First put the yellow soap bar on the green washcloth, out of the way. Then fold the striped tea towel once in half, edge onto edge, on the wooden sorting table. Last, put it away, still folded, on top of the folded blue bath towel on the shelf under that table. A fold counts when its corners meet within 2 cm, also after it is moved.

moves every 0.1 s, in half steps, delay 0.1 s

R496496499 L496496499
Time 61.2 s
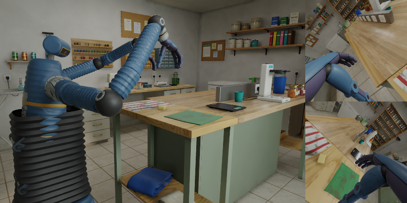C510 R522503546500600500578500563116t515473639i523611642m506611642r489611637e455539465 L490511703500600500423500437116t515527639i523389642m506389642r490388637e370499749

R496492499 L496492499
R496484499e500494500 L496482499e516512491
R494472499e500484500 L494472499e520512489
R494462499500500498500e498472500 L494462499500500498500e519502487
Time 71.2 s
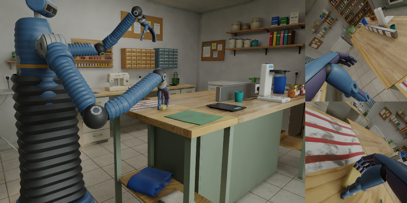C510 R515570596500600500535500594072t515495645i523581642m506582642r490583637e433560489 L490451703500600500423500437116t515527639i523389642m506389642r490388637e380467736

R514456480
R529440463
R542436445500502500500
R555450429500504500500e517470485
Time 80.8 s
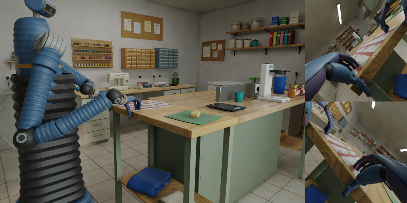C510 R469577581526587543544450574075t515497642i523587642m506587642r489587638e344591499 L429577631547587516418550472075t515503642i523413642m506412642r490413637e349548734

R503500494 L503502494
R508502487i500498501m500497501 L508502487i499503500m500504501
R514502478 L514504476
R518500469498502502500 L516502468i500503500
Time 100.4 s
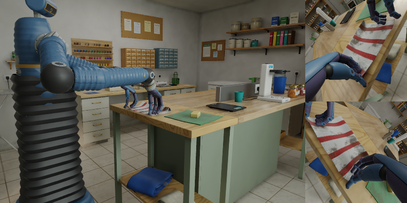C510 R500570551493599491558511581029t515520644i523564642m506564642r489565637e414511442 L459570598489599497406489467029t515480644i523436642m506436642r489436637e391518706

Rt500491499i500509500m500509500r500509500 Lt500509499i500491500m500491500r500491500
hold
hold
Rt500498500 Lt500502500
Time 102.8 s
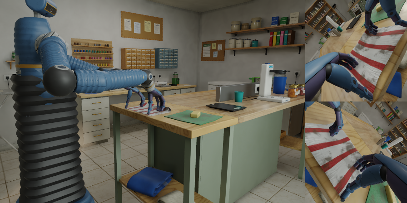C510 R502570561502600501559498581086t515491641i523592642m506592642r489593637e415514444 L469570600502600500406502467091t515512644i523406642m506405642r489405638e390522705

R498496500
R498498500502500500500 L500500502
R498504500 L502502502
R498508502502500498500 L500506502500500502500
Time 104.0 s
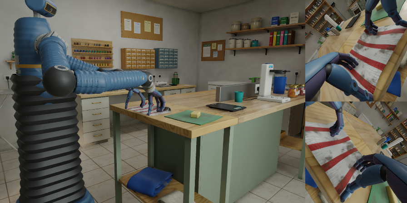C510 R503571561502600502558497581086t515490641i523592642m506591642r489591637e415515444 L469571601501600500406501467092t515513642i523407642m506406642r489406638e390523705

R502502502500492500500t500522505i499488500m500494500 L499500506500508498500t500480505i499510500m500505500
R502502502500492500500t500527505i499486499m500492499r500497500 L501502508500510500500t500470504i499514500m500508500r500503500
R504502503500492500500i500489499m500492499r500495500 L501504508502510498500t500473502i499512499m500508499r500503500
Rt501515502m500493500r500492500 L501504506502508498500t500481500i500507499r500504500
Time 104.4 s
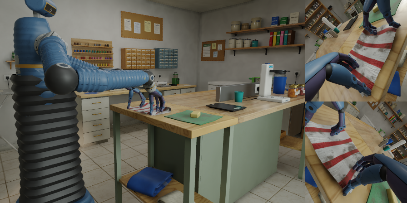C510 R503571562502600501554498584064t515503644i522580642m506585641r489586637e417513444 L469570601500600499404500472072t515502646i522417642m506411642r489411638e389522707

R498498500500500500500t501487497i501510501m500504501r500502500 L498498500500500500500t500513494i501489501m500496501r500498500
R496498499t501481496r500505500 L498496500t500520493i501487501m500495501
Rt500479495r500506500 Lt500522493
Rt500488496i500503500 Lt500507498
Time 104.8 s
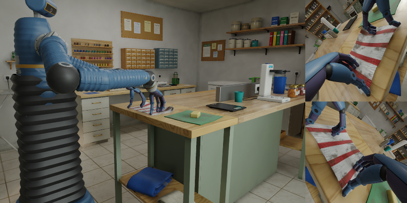C510 R504571562501600501553499585072t515497642i523584642m506584642r489585638e418512445 L470571602499600499404499474077t515504642i523412642m506412642r489411638e389522707

Rt500496499m500502501 Lt500502499
Rt500503501i500502500 Lt500499500
Rt500504501
Rt500505501
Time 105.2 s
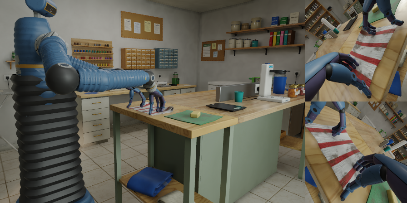C510 R504571562501600501553498585078t515493641i523586642m506586642r489586638e417512444 L470570602500600500403500474080t516506642i523411642m506411642r489410638e389522707

hold
hold
Rm501501500
R497494504t499502500i500498500m500498500r500498500 L500496502t499498500i500502500m500502500r500502500
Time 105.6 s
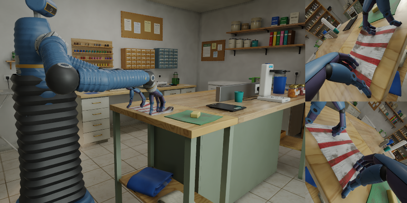C510 R504571562501600501553498585074t516497642i523586642m506586642r489586638e417512444 L470570602500600500403500474079t516505642i523411642m506411642r489410638e389522707

R501486514493502505500t499503501m500499500r500496500 L509488506499498506500t499497501m500501500
R507478532488502508500t500508502i500495500m500497499r500494500 L524482512498496512500t500492502i500505500m500503500r500505500
R517478554486500508500t500502501i500498500m500497500r500498500 L543482522496496511500t500498500i500502500r500503500
R524482571489498506500t500503501i500498500m500498500r500498500 L553486532496496509500t500496501i500502500r500504500e515484484
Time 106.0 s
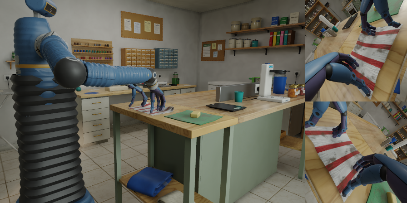C510 R505568566498600496554505584066t515502644i523583642m506584642r489582638e424507447 L473568604495600498404494472071t515500643i523415642m506413642r489414638e390521707

R526488570493496505500t500510501i500494499m500496499r500496500e608376558 L555490534497496508500t500490502i500507500m500504500r500503500
R524494557t500501500i500496500m500497500r500498500e591372559 L547494531t500499500i500503500m500503500
R524496547500498500500t500503500i500496500m500497500e579364567 L542498526500498500500t500498500i500502500
R519502540t500495499i500501501e569382569 L535500520500496498500t500502499i500501500r500501500
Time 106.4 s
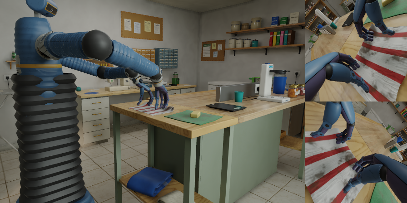C510 R511567580495599491552511585057t515507644i523578642m506580642r489579638e446481458 L485568610490599496405489470062t515496644i523419642m506417642r489417638e392518705

R517506527i500501500 L527504517500496498500i500502500m500504500r500503500
R516506511502506498500 L513506517500490498500t500497501i500503500m500502500
R518502489502518498500 L497502516500482498500t500501500i500501500r500501500
R519498473500528500500 L484498520500474500500t500499500r500501500
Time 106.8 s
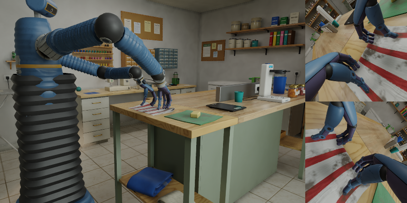C510 R515569584495599491553510584060t515504644i523579642m506579642r489579638e456464468 L490569613490599496406489466060t515495644i523421642m506420642r489420638e392518704

R522498467500532500500 L477498524500472500500t500502499m500502500
R526496468500530500500 L477498528500474500500m500502500
R526496470500526500500 L479498527502478500500
R518496477498518498500 L484498522502484500500
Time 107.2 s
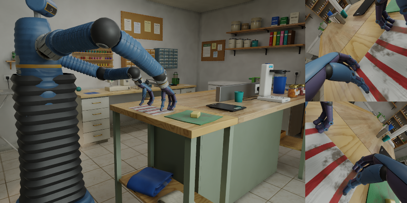C510 R521569578493599493570510571060t515503644i523579642m506579642r489580638e454469465 L487569618491599494414490449060t515496643i523421642m506421642r489420638e390520706

R506496487498508498500 L490496508500492500500
L496496501
R496496499500500500500
hold
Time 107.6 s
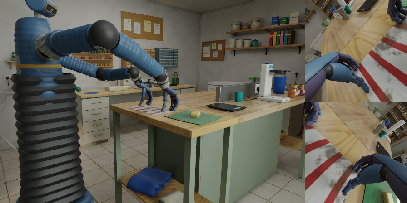C510 R524570575493599493575510565060t515503644i523579642m506579642r489580638e452471463 L485570621492599494419490443059t515496643i523421642m506421642r489421638e389521707

hold
R496498499 L498500500
R496502499 L498502500
R498502500 L496504499
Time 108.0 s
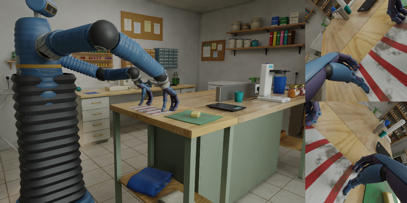C510 R524570575493599493575510565060t515503644i523579642m506579642r489580638e452471463 L485570621492599494419490443059t515496643i523422642m506421642r489421638e389522707

R496502499
R496502499
R494502497 L494502499
R487500492m500501501 L489502494
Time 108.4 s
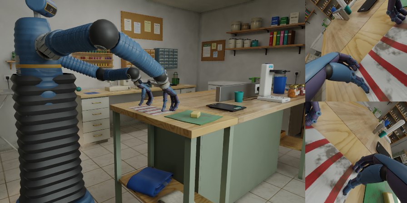C510 R524570575493600494575509565060t515503644i523578642m506578642r489580638e452471463 L485570621492600494418490443059t515496643i523421642m506421642r489421638e389522706

R480500486i500501501 L482502489
R473502479 L475500481
R468502476 L471502479
R466502476 L469502478
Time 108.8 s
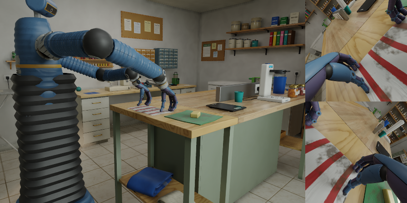C510 R520570572493600494575509565061t515503644i523580642m506580642r489580638e447480459 L482570618492600494419490443060t515496643i523420642m506421642r489421638e389523706

R466502476 L469502478
R465502478i501498500 L471502479
R467502478 L469502478
R468502476m500499500 L469502478m500500501
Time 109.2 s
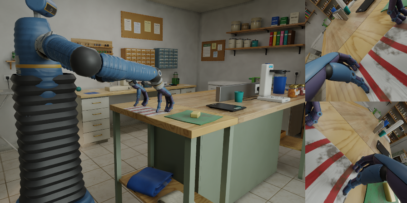C510 R514570568493600494575509565061t515503644i523580642m506580642r489580638e437496452 L477570614493600494418491443060t515496643i523420642m506421642r489421638e389525705

R469502478 L473502481i500501501
R475502483 L477500484
R482502489 L484502489i500502500
Ri500499500 L491502496m500501500
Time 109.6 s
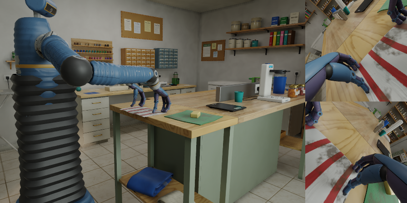C510 R510570564493600494575509565061t515503644i523579642m506579642r489580638e429505449 L472570610493600494418491443060t515496643i523420643m506420643r489421638e388526704

hold
hold
hold
hold
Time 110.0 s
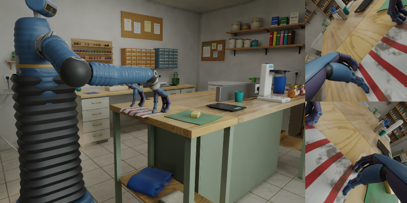C510 R509570564493600494575509565060t515503644i523579642m506579642r489580638e428506449 L472570610492600494418490443059t515496643i523422642m506421642r489421638e388527704

Rm499500500
Ri499499501
Li501500500
hold
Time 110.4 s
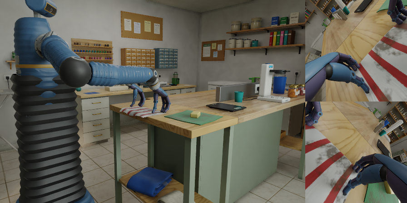C510 R509570563493600494575509565060t515503644i523579642m505579642r489580638e428506449 L472570610492600494418490443059t515496643i523422642m506421642r489421638e388527704

R496502497
R494502497m501500500
R493502495 L494502499
R489498492500498502500 L492498499500504500500i500500501
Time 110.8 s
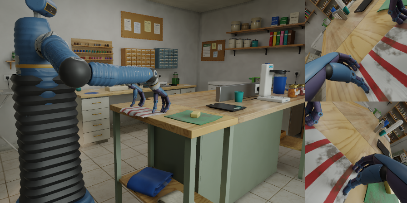C510 R509570563493600494575509565060t515503644i523579643m506579642r489580638e428507449 L472570610492600494418490443059t515496643i523422642m506421642r489421638e388527704

R488490488500490500500 L486488498502516498500i500499501
R481482482503482496500i500500499 L477482494503526494500
R466482472512480490500 L464482483506528489500e499482518
R452486463519482485500 L452488471507528483500e500484514
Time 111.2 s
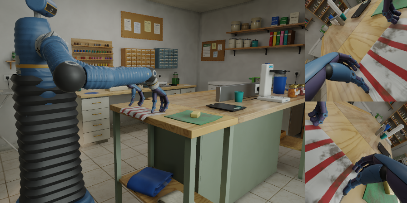C510 R507568560495600496569506572060t515503644i522578642m506579642r489580638e423510447 L469568609495600497411494454059t515496643i524421643m506421643r489421638e388525707

R445490456519482483500 L449490467508528479500i499500499
R445490454519482483500e378558478 L449492469506528479500
R449494456521482483500e381548483 L451494469506526479500e487522504
R455498457523482486500 L453496469506526479500e478546498
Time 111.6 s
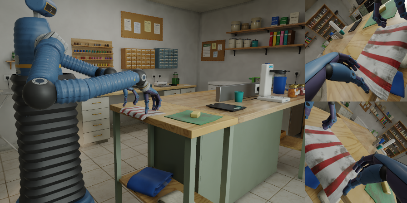C510 R497567553506599509560489579060t515503644i522579642m506579642r489580638e397526441 L460567603508600502405508471059t515496643i523421642m506421643r489421638e387522711

R455502457523484486500 L452500471504526476500e470558499
R458504460525486484500 L454502475503524474500e465560502
R467508468525490484500 L455506478503522472500e461566501
R476514477527494485500 L461510481503518472500e459562501
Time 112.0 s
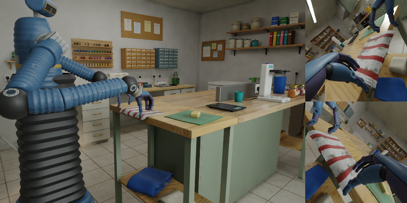C510 R488567544517594529547466582060t515503644i522579642m506579642r489580638e373535441 L451567596528596502405528491059t515496643i523421642m506421643r489421638e380533713

R482518485527498485500 L470516485501510470500e468548498
R486520489527500485500t500502500i501498500m500498500r500497500 L478520486500504465500e478534496
R489522492527500485500t500501500i500499500m500499500 L484524489500500464500e483530495
R491520494529500485500t500508502i500496500m500498500 L487522492500500464500t500498500i500502500m500503499r500503500
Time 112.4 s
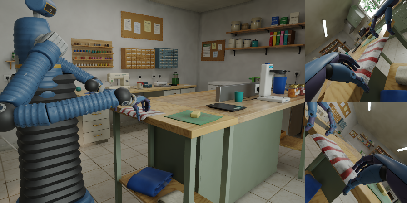C510 R485571542525585546541448575060t515504643i523578642m506578642r489579638e355551449 L446570593547588501412547498059t515496643i523421642m506421643r489421638e373543714

R492514499529502485500t500501500i500499500 L491518494502498464500i500501500m500501499
R494514501527502485500t500504501i500498500 L495518495502494466500t500493501i500504499m500502499
R498512502527504485500t500497499i500500501 L499516496502492466500t499500500i500501500m500501500e496524477
R498512502527504485500t500499499 L501514496502494464500t500501500i500502501e498520477
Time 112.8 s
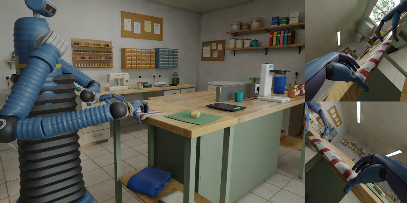C510 R485574542535571562535429561054t515507644i523576642m506576642r489577638e344569466 L446574592568573503427568497054t515492644i523423642m506423642r489423638e369549712

R499512506527504485500 L503512496502494464500e498520475
R499512506527502485500t500501500i500497499m500498500r500497500 L502514498502492466500t500498500m500502500r500503500e495528473
R499510506527504483500t500502500m500499500 L502512498504490466500t500499500i500501499m500500501e482544466
R499510506527506483500t500507501i500495499m500498500 L503512496506488467500t500493501i500504499m500502500e467562458
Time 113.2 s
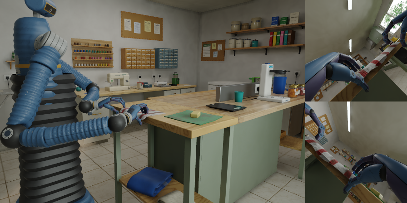C510 R485576544545550574526413542052t515507644i523574642m506575642r490575638e339583486 L448576591586550509450586495052t515492644i522425643m506425642r489425638e368554708

R499510506526508482500t500502500i500499500 L505510497506486467500t500499500i501502500e460566450
R499510506526508482500i500501500 L505510497506484468500t500496501i500502500e461564446
R499508508525508484500m500499500 L505510495506484468500t500502499m500501500e463558445
R501508508523508486500i500501500 L505510495505486472500e471550448
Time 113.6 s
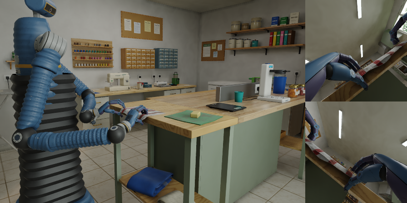C510 R486578545554528579515404523048t515511644i523573642m506574642r490574638e337594507 L450578591594528521472596495046t515488645i523427642m506426642r489426638e360567699

R499504506514504490500 L502504498503492484500e483528469
Lt500501500i500499500
R498494500
hold
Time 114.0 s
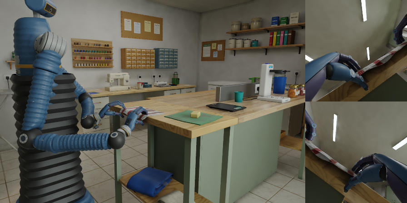C510 R486579546558518580511402514048t515510644i523573642m506573642r490574638e337598519 L451579591595518526482598495047t515489644i523428642m506427642r489426638e356573692

hold
hold
hold
R500496502
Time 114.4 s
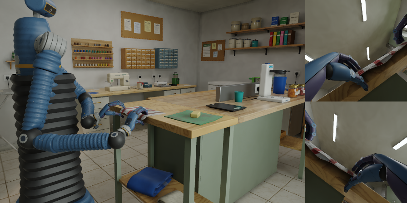C510 R487579546558518580511402514048t515510644i523573642m506573642r490574638e338598519 L451579591595519526482598495048t515490644i523427642m506427642r489426638e356573693

hold
hold
R496496499
Rt500501500r500499500 Lt500499500r500501500
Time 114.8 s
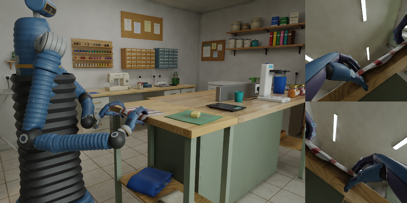C510 R487579546558518580511402515048t515510644i523573642m506573642r490574638e338598519 L451579591595519526482598495048t515490644i523427642m506427642r489426638e356573693

R500494502t500502500i500497500m500497500r500497500 L500496502t500498500i500503500m500503500r500503500
R503492505t500505501i500498500m500499500r500495500 L503494507t500495501i500502500m500501500r500505500e489510496
R503492505t500501500i500501500r500499500 L503492507t500499500i501500500r500501500e479518494
R500492502t500503500i500498500m500498500r500498500 L499490504t500497500i500502500m500502500r500502500e477520492
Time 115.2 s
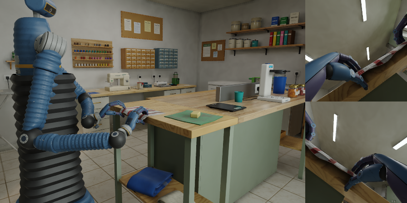C510 R488578547557518580511402515043t515514645i523571642m506572642r490570638e338598519 L451578592595519526482598495043t515487645i523429642m506429642r489430638e355574693

R496490499t500504500i500496500m500495500r500496500 L496490499500500498500t500496500i500504500m500505500r500504500e479518490
R496490499t500505500r500495500 L496490499r500505500e480518488
R498492500t500505500i500496500m500495500r500495500 L496492499t500495500i500504500m500505500r500505500e487512492
R498492500t500504500i500496500m500495500r500496500 L498492502t500496500i500504500m500505500r500504500
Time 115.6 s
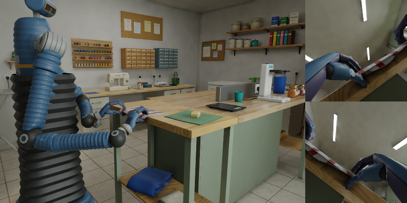C510 R487577547558518580511402515035t515518644i523568642m506567642r490566638e338598518 L451577592595518526482598495035t515483645i523432642m506433642r489434638e350578692

R496490499t500505500i500496500m500495500r500495500 L498492500t500496500i500504500m500505500r500505500
R496490499i500496500m500495500r500496500 L496490499t500495500i500504500m500505500r500504500
R496492499t500505500i500496500m500495500r500495500 L496490499t500495500i500504500m500505500r500505500
R498492500t500504500i500496500m500495500r500496500 L496492501t500495500i500504500m500505500
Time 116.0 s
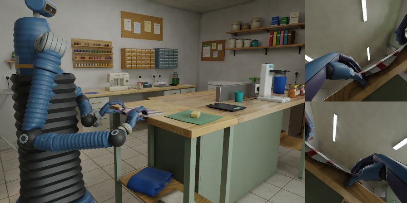C510 R487576546557518580511402515024t515523644i523563642m506561642r490560638e338598518 L451576592595518526482598495024t515477645i523437642m506439642r489440638e349578691

R498492500t500505499i500496500m500495500r500495500 L496492501t500495499i500504500m500505500r500505500
R496490499t500504499i500496500m500495500 L496492499i500504500m500505500
Rt500505499i500496500m500495500r500496500 L496490499t500495499i500504500m500505500r500505500
R496492499t499503500i500496500m500496500r500496500 L496490499t499497500i500504500m500504500
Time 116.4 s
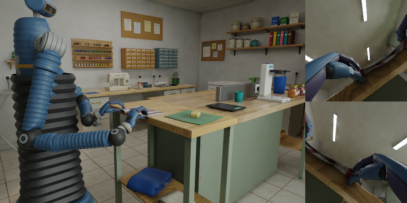C510 R487575546557518580511402515012t516529644i523558642m506555642r490555638e338598518 L451575592595518526482598495012t515471644i523442642m506445642r489445638e349578692

R498492500t499505499i500496500m500494499r500495500 L496492499t499495499i500504500m500505500r500506500
R498492500t499505499i500495500m500494499r500495500 L496492499t500495499i500504500m500506499r500506500
R496492499i500495500m500494499r500495500 Li500505500m500506499r500506500
Rt500505499i500494500m500498499r500494500 Lt500495499i500506500m500507499r500507499
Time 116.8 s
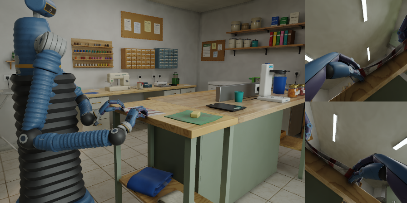C510 R487574546558518580511402514004t515535644i523554642m506553643r490550638e338598517 L451574591595518526483598495004t515466644i523445643m506449643r489450638e349578692

Rt500501500i500493500r500494499 Lt500499500i500507499m500507499r500503499
Rt500502500i499497498m500497498r500496499 Lt500493499i499506497m500504497r501504498
Rt501513499i498491496m499493498 Lt501481498i497511495m500507496r501506497
Rt502525496i497487493m499491496 Lt502470495i496516492m499510494r501507497
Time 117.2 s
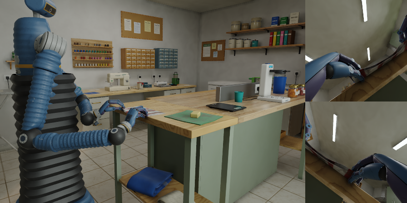C510 R487574546558518580511402514003t515534644i524552643m507552643r489545638e338597517 L451573591595518526483598496002t515466644i524447643m506450644r489451639e349578692

Rt502530495i496484493m499489495 Lt502469494
Li497517492
Ri497484493
hold
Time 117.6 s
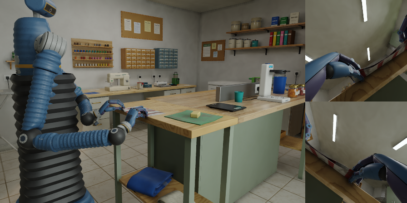C510 R487574546558518580511402514001t514536644i522552643m506552643r489545638e338598517 L451573591595518526483598496001t515465643i524447643m506450644r489451639e349578692

hold
R492480490500502502500 L497482495498504502500
R481460478498506502500e479490480 L496462487498508502500
R470438464498508502500e466484474 L494438479498514502500e522478514
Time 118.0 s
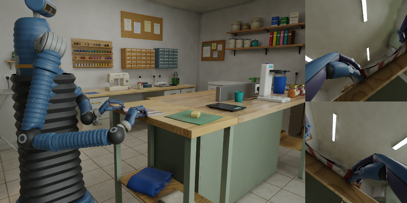C510 R486572545558519579512402514001t515535644i524551643m506552644r489545638e337597517 L451571590595519524482598495001t515465643i524448643m506450644r489452639e350578692

R461424455500510502500e460480473 L490424474498518502500e527472519
R460416450500512502500e458480472 L491416472498520502500e529470517
R460414450500512500500e461480471 L491416472497522504500e530472515
R460414450500512500500e463478469 L493414470497522504500e519482507
